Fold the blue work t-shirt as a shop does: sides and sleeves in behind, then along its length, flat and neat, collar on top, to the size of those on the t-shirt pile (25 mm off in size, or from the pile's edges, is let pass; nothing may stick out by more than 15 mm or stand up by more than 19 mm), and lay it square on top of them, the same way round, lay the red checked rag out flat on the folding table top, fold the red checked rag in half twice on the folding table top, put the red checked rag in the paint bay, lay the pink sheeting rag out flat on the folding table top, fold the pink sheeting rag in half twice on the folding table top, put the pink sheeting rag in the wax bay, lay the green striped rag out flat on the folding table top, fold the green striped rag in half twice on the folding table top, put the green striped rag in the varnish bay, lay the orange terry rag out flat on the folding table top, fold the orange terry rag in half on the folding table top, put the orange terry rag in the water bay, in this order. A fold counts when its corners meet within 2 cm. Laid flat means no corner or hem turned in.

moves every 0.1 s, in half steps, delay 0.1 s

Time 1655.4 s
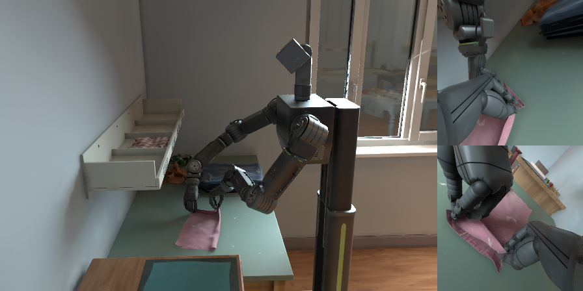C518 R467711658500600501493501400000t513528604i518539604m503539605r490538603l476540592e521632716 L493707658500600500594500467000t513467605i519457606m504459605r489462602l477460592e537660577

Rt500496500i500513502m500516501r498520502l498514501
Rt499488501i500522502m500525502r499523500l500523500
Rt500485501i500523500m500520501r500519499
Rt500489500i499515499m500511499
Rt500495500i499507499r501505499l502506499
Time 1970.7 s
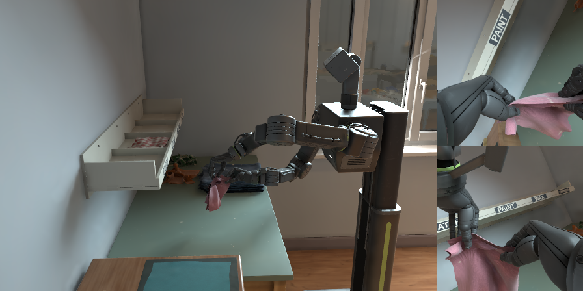C518 R504662633421529446439455566000t515528606i517542605m505540606r489539603l477575592e597674699 L491651615464591478592531476000t513472606i519459605m502459606r489460603l477460592e551588553

R497484512524478500500 L506492487528504515500
R497482512526478501500 L507494490527504513500e510518454
R495480511526478501500 L508494488527504513500e511518457
R493478510527478499500 L508494488527504513500e512524455
R491478509527480499500 L508494488529504514500e513526458
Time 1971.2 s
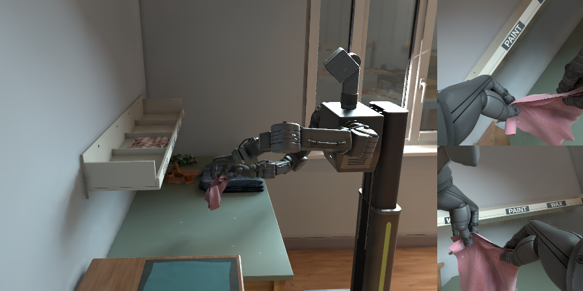C518 R503659634428538441432446548000t515528606i517542605m505540606r489539603l477575592e592668710 L492650614456590495588542479000t513472606i519459605m502460606r489461603l477460592e553592544

R491478509527480499500 L508494488529502514500
R490478507525478498500 L510494489529502514500
R490474507524478500500 L511494490529502514500
R489474506524478500500 L511496490529502514500
R489474506526478501500 L513496491528502515500
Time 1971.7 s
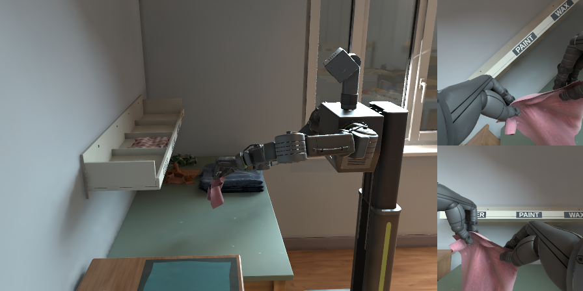C518 R500655635438549439426438525000t515528606i517541605m505540606r489539603l477575592e586659718 L494649613447583516583555489000t513472606i519459605m502460606r489461603l477460592e556598536

R486472507527478499500 L514496489526502514500
R486472507525480498500 L514496489527502513500
R487474505522482499500 L513496491525502512500e514528474
R489478504521484499500 L513496491522502510500
R493482506516486499500 L511498492518500508500
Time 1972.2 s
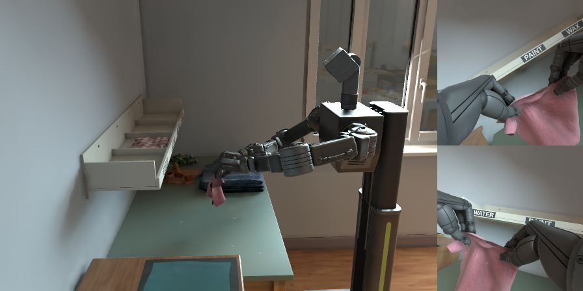C518 R498650636447560440423436504000t515528606i517541605m505540606r489539603l477575592e579647724 L496648612441575530578563498000t513472606i519459605m502460605r489461603l477460592e559605530

R496486505512490499500 L507498494513500506500
L504500495
R498494504504498500500 L502498496504500502500
Lm502507497
hold
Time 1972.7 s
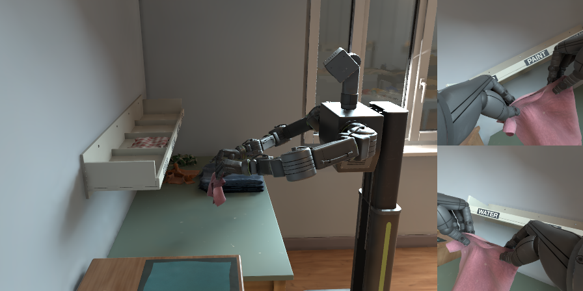C518 R497649636449562441423436499000t515528606i517541605m505540606r489539603l477575592e577643726 L497648612439572534577564501000t514472606i519459605m502460605r489461603l477460592e560607529

hold
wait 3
R501494503 L503494495
R501484503e497480501 L503484495e501484498
R501470503e497466501 L502470496e500470500
R501454503e499452502 L502456496e500456500
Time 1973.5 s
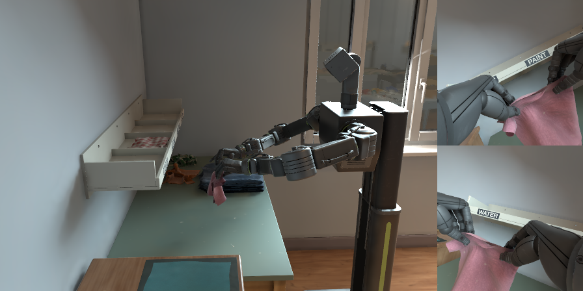C518 R497646636449562441423436499000t515528606i517541605m505540606r489539603l477575592e576640726 L497645612439572534577564501000t514472606i519459605m502460606r490461603l477460592e560605528

R501442503e497444501 L504442497e501446498
R501432503e496438503 L504434497e501440498
R501432503e496438503 L502434496e501440498
R501440503e497442501 L502440496e501444498
R501446503e500446500 L502444496e501446498
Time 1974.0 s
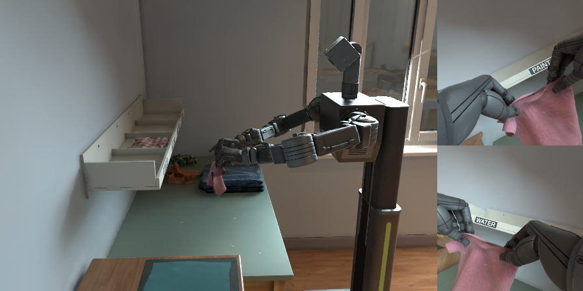C518 R497634636449562441423436499000t515528606i517541605m505540606r489539603l477575592e576628727 L497634612439572534577564501000t514472606i519459605m502460606r490461603l477460592e560593528

R501446503e500446500 L502444496e500446500
R501444503e500444500 L502444496e500446500
R501442503e500442500 L502442496e500444500
R501442503e500442500 L502442496e500444500
R501442503e500442500 L502442496e500444500
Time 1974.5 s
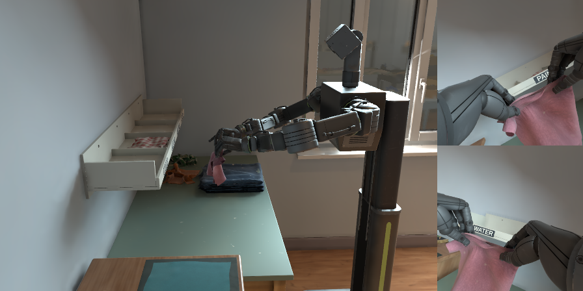C518 R497622636449562441423436499000t515528606i517541605m505540606r489539603l477575592e576617727 L497621612439572534577564501000t514472606i519459605m502460606r490461603l477460592e560582528

R501440503e500442500 L502440496e500442500
R500440504e500440500 L502440496e500442500
R500440504e500440500 L502440496e500440500
R501440503e500440500 L502440496e500442500
R501440503e498440499 L502438496e500440500
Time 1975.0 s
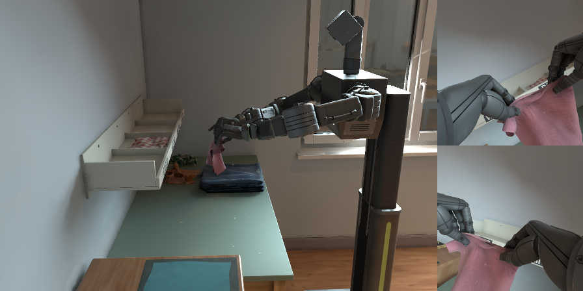C518 R497610636449562441423436498000t515528606i517541605m505540606r489539603l477575592e576605727 L497609612439572534577564501000t514472606i519459605m502460606r490461603l477460592e560570528

R501442503e498442499 L502440496e500442500
R501448503e500446500 L502448496e500448500
R501460503e503456499 L504462497e499456502
R501476503e503470499 L504476497
hold
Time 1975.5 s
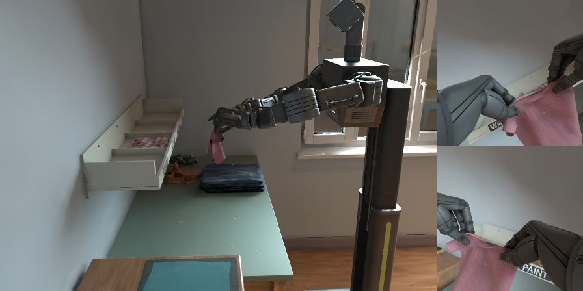C518 R497601636449562441423436499000t515528606i517541605m505540606r489539603l477575592e576595727 L497601612439572534577564501000t514472606i519459605m502460606r490461603l477460592e560559528

L502496496
hold
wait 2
R501496503
R504490502499500502500 L504492495499500502500
R505482503500500504500 L506484496500500504500
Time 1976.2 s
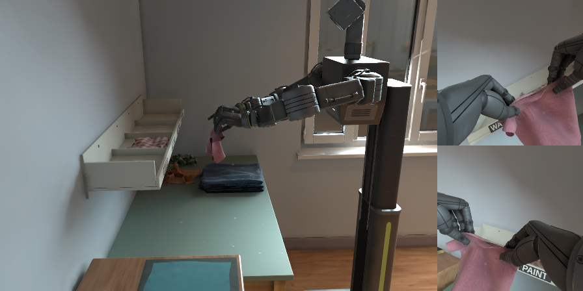C518 R497601636449562441423436499000t515528606i517541605m505540606r489539603l477575592e577594727 L497600612439572534577564501000t514472606i519459605m502460606r490461603l477460592e560559528

R511470501500502509500 L511470496498500508500
R515456500500502513500 L514458498499500511500
R520442500500502515500 L520444500500500515500
R522434501499500517500 L521434503500500518500e504478497
R520432500499500517500e497486507 L521434503498500519500
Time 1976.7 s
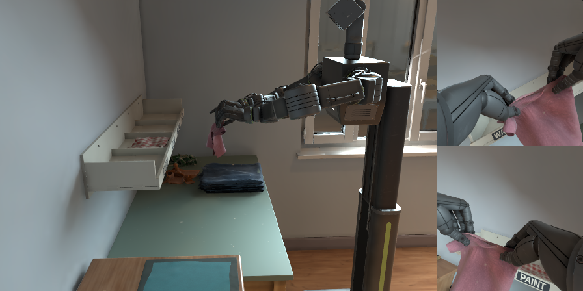C518 R500591636443557441430429499000t515528606i517541605m505540606r489539603l477575592e577593728 L500590612433566534570571501000t514472606i519459605m502460606r490461603l477460592e561557527

R516438499499500517500e494486504 L519442502499500517500
R512450499500502513500 L517454501499500513500
R510464498499500511500 L512468499500500509500
R505478498 L509480500
L505490498
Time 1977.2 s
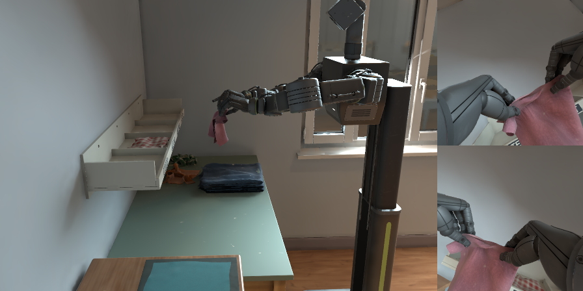C518 R502583635439552441436423499000t515528606i517541605m505540606r489539603l477575592e576591728 L502582612428561533565576500000t514472606i519459605m502460606r490461603l477460592e561553526

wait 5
L504498500
hold
hold
hold
hold
B501498500
B504492500
L502498501 B508484500
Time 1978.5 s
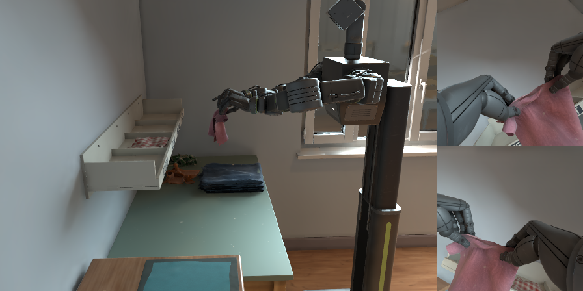C518 R502582636438552441436423499000t515528606i517541605m505540606r489539603l477575592e576591730 L502582613428561534565576501000t514472606i519459605m502460606r490461603l477460592e561553528

B512475500
B517467500
B521459500
B524452500
B526447500
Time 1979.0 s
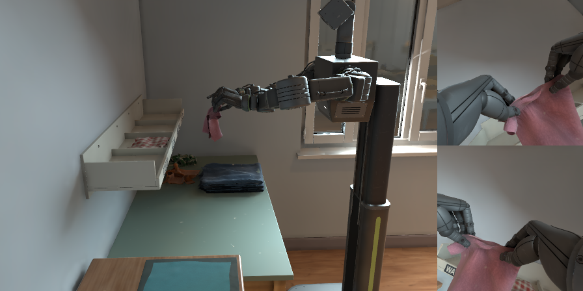C518 R493582652439552441436423499000t515528606i517541605m505540606r489539603l477575592e566591748 L493582629428561533565576500000t514472606i519459605m502460606r490461603l477460592e551553546

B528443500
B530440500
B531438500
B532437499
B531437499
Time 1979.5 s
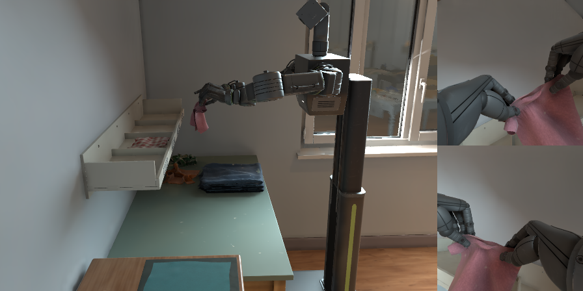C518 R476582687439552441436423499000t515528606i517541605m505540606r489539603l477575592e550591780 L476582664428561533565576500000t514472606i519459605m502460606r490461603l477460592e535553578

B530439500
B529443500
B527447500
B524452500
B520459500
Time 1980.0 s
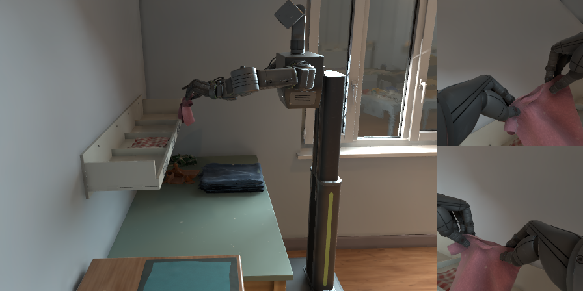C518 R460582717439552441436423500000t515528606i517541605m505540606r489539603l477575592e535591809 L460582694428561533565576500000t514472606i519459605m502460606r490461603l477460592e520553607

B517466500
B513474500
B509483500
B504492500
hold
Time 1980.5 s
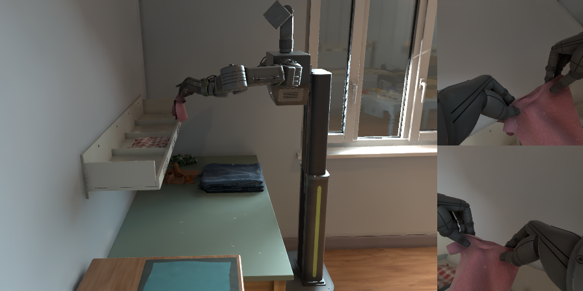C518 R454582729439552440436423500000t515528606i517541605m505540606r489539603l477575592e529591821 L454582707428561533565576500000t514472606i519459605m502460606r490461603l477460592e514553619

hold
hold
hold
hold
hold
